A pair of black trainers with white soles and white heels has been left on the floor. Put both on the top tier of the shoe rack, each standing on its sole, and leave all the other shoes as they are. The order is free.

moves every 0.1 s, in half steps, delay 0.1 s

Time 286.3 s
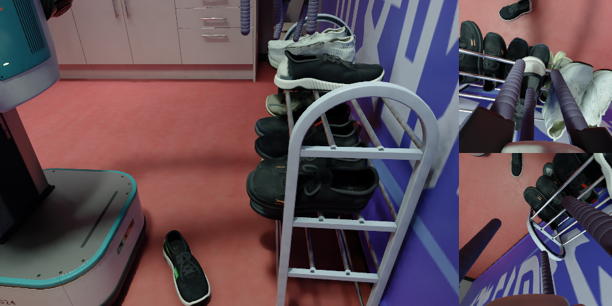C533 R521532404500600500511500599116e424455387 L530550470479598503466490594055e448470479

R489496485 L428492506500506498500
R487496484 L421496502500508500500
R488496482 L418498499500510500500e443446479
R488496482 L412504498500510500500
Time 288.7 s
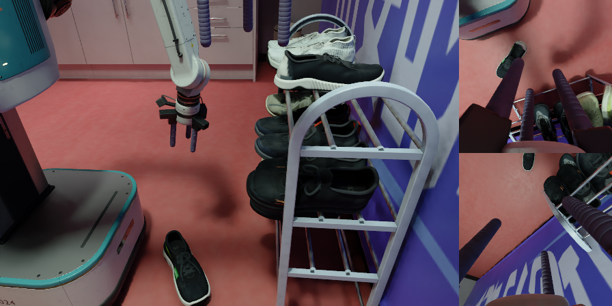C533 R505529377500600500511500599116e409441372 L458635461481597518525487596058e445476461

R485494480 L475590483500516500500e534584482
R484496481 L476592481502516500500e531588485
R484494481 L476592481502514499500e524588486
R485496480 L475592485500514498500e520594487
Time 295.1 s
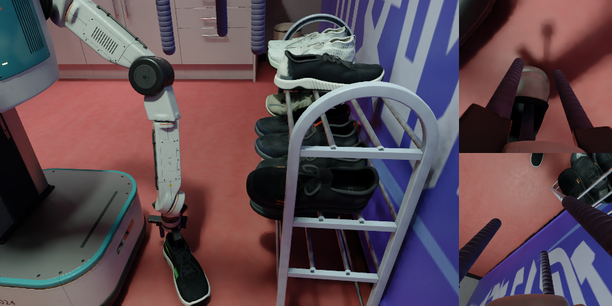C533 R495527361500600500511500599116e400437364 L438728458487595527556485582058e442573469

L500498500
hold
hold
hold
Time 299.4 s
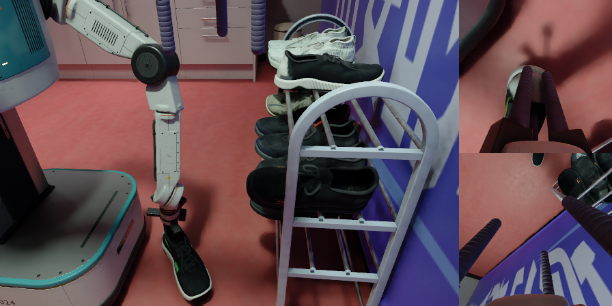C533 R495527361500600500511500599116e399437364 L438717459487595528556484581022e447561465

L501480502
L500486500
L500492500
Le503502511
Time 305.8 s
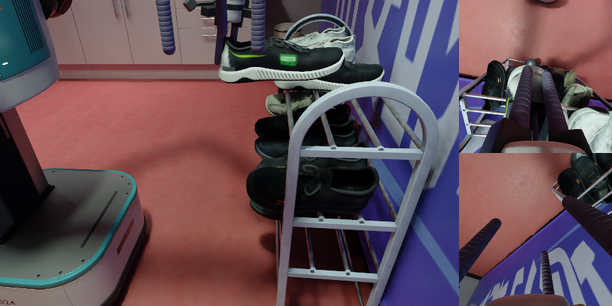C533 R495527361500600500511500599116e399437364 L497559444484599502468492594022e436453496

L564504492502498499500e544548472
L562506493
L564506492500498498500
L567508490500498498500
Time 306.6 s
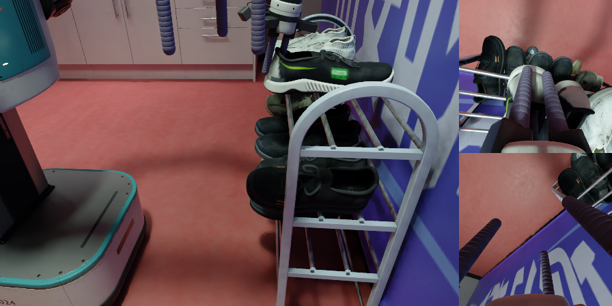C533 R495527361500600500511500599116e399437364 L525566441479598504465489593022e453478483

L528516495
L517514498
L506504500499500498500
L502498500
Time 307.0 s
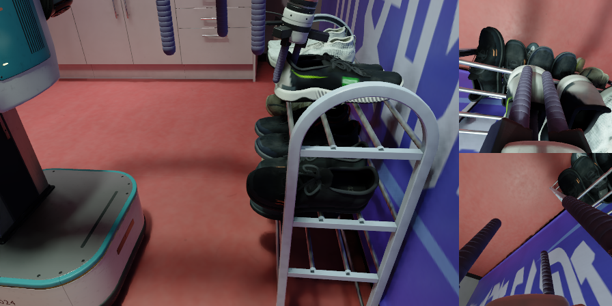C533 R495527361500600500511500599116e399437364 L529569440478597504465488593022e456486480

L500496500
hold
hold
L500500500
L499504498
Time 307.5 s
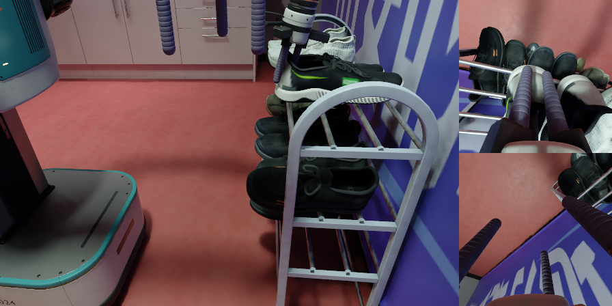C533 R495527361500600500511500599116e399437364 L529569440478597504465488593022e456486480

L499506498
L499504498
L500504498
L500504498
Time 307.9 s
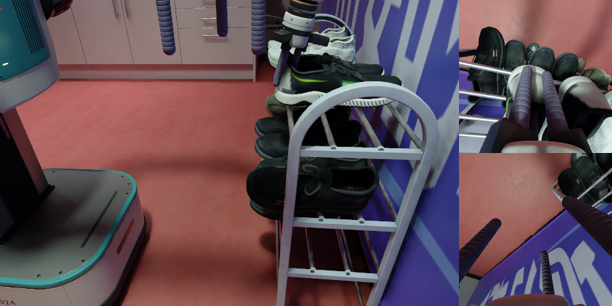C533 R495527361500600500511500599116e399437364 L529572439478597504465488593022e456487479

L500504498
L500504498
L500506500
L500506500
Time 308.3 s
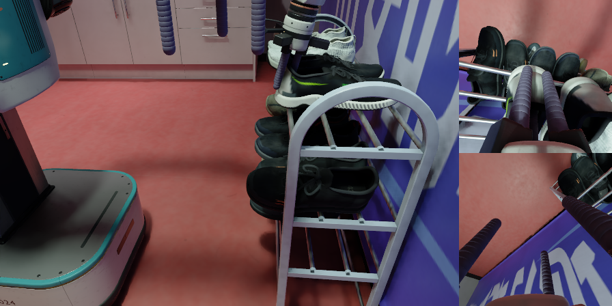C533 R495527361500600500511500599116e399437364 L529573439478597504465488593022e457488479

L500506500
L498496501
hold
hold
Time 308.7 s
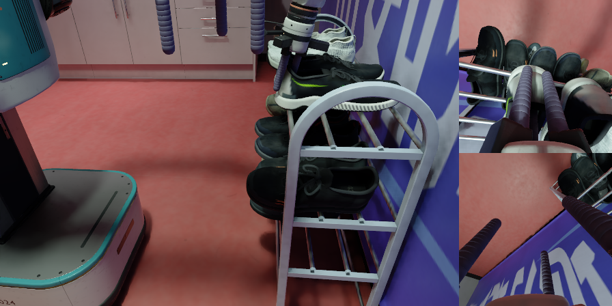C533 R495527361500600500511500599116e399437364 L529574439478597504465489593022e457488479

hold
hold
hold
L500498500500500500514
L500498500500500500513
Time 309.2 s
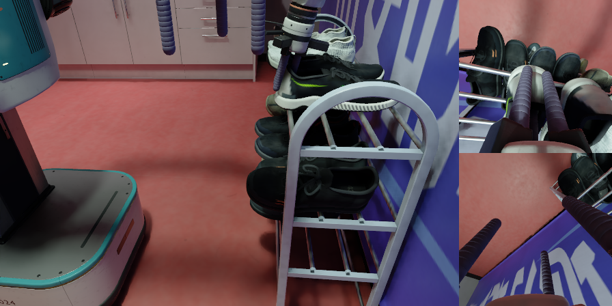C533 R495527361500600500511500599116e399437364 L529574439477597504465488593022e457489478

hold
L500498502
L500498502500500498514
L498496501
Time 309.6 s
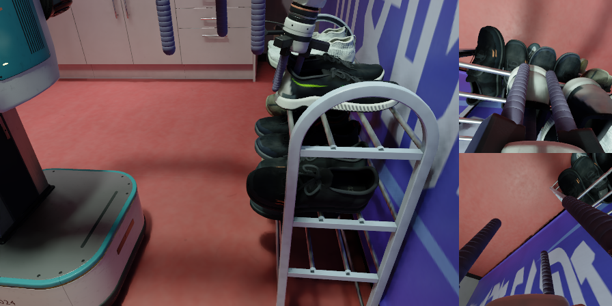C533 R495527361500600500511500599116e399437364 L529574439478597504465488593035e457489478

L498492501500500500517
L500484500
L504474499
L509460498
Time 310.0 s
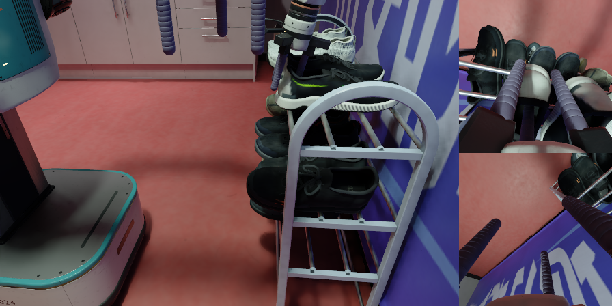C533 R495527361500600500511500599116e399437364 L530572439478597504464488593052e457489478

L511450499
L511442499
L511436499
L506434501499498498500
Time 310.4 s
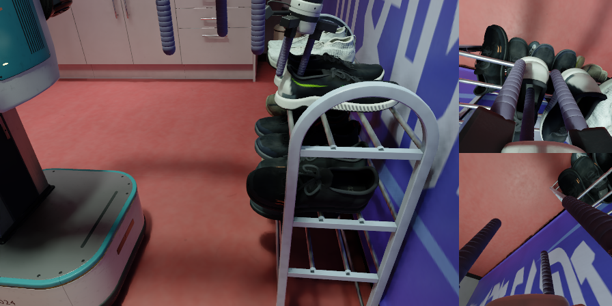C533 R495527361500600500511500599116e399437364 L533560438478597504465488593052e457491474

L497438503499498496506
L485442509500500494500
L474450512500500494529
L465462516500500494500
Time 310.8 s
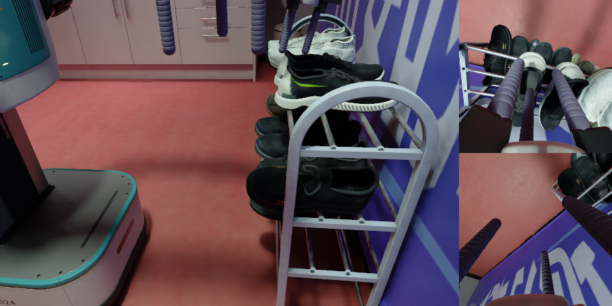C533 R495527361500600500511500599116e399437364 L532547439481598503463490593063e453479478

L457478516500500494500
L454484517497500495500e470440544
L449484520497500495524e468444545
L443486522500500494500e460442543
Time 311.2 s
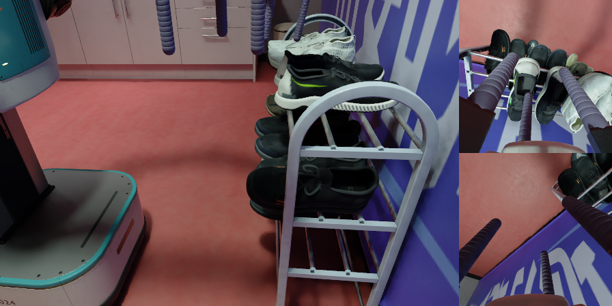C533 R495527361500600500511500599116e399437363 L523543442486599502463493593086e444462488

L434488524500500494519
L431488528498500493500
L430490530498500493500
L439496528500500494500
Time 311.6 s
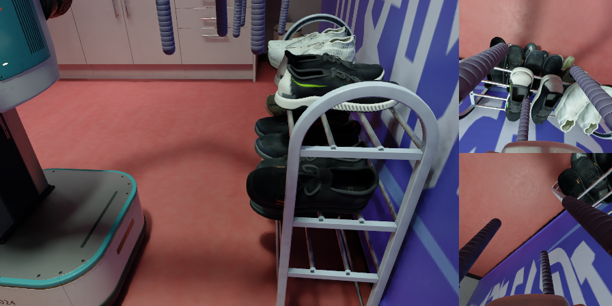C533 R495527361500600500511500599116e399437363 L509540448492600501463496593116e431448498

L453500521
L467500514500500500500
L479500509
L489500503
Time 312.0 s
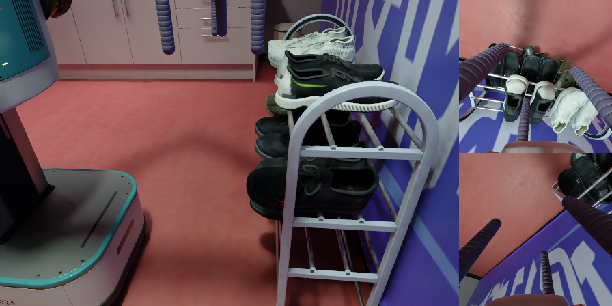C533 R495527361500600500511500599116e400437364 L499541452495600501463497593116e425444503

L496498501
hold
hold
hold
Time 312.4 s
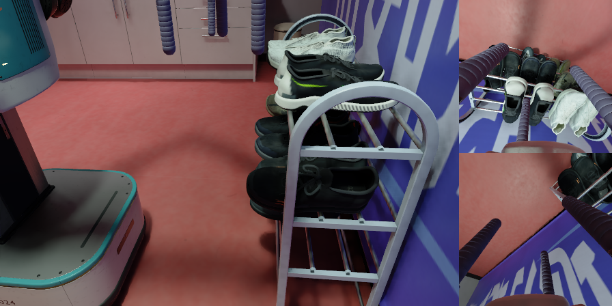C533 R495527361500600500511500599116e399437364 L499541452495600501463497593116e424443503

hold
hold
hold
hold
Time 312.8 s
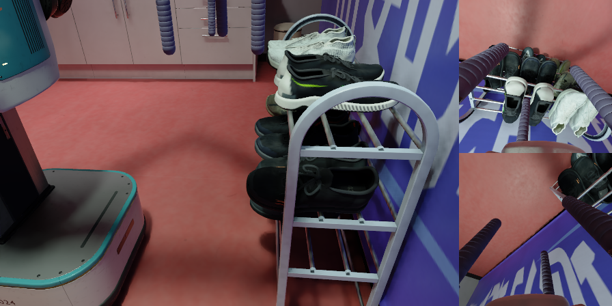C533 R495527361500600500511500599116e399437364 L499541452494600501463497593116e425444503

hold
